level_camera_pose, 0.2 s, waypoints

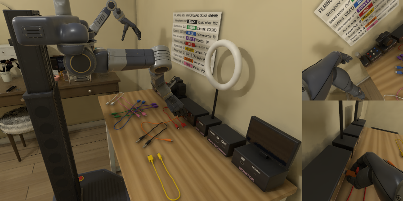R 189 521 916, 46 87 18, 36 0 -93, 5, tips 16 32 124, 16 59 125, 7 45 63, -10 43 56, -22 42 51. L -138 153 1332, 0 100 0, -96 0 -29, 96, tips 15 12 123, 21 -106 124, 4 -106 125, -13 -107 122, -28 -104 102. Base. Camera 567, 0 43 91, 100 0 0
R547630479546587518536500407005t500500500i500500500m500500500r500500500l500500500 L466538583500600500404500471096t500500500i500500500m500500500r500500500l500500500 B500500500

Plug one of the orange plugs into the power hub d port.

R549630480546587518536500407000t506536483i508466481l501499501
